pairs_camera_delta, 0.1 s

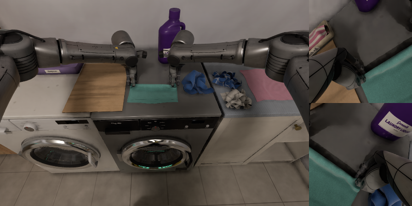R 97 -100 779, 0 90 43, 0 -43 90, 0, tips 18 47 133, 25 61 136, 6 59 134, -12 56 131. L -110 -99 779, 0 90 44, 1 44 -90, 0, tips 18 -47 132, 25 -62 135, 6 -60 135, -11 -57 131. Base. Head 0 49. Camera 550, 0 -65 -76

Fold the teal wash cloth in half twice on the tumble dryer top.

R: position x=+1 y=-1 z=+0 rotation rx=+2.0 ry=+0.0 rz=+0.0 grip=+8 thumb thumb_x=-2 thumb_y=-9 thumb_z=+2 index index_x=+0 index_y=+2 index_z=+0 middle middle_x=+0 middle_y=+3 middle_z=+0 ring ring_x=+0 ring_y=+6 ring_z=+0 | L: position x=+0 y=-3 z=+0 rotation rx=+1.5 ry=+0.2 rz=+0.2 grip=+9 thumb thumb_x=-2 thumb_y=+10 thumb_z=+2 index index_x=+0 index_y=-2 index_z=+0 middle middle_x=+0 middle_y=-2 middle_z=+0 ring ring_x=+0 ring_y=-7 ring_z=+0 | base forward=+0 left=+0 turn_left=+0.0
